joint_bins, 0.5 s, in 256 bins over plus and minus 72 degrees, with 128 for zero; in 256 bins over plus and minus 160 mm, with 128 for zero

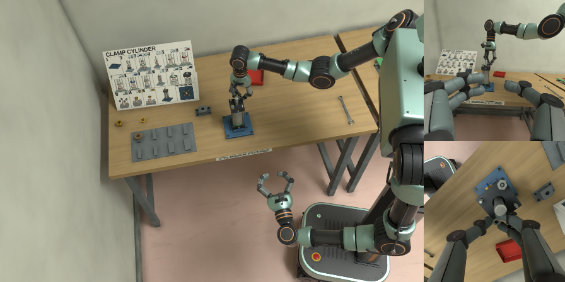R joints 36 5 64 4 -100 12, 602 -279 1043, 0 0 -100, 97 -25 1, 5, tips 0 -11 146, 12 10 147, -12 12 147. L joints -11 11 84 114 -73 -20, 422 94 1080, 37 -92 11, -93 -37 0, 29, tips 0 24 129, 12 -23 131, -12 -23 131. Torso joints 943. Base. Camera 395 754 2317, 19 -52 -84, -97 -21 -9

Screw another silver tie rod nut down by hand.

128 128 128 128 128 128 0 128 132 126 128 127 127 128 124 127 128 128 128 128 128 128 59 128 128 128 128 128 128 128 128 128 128 128 128 128
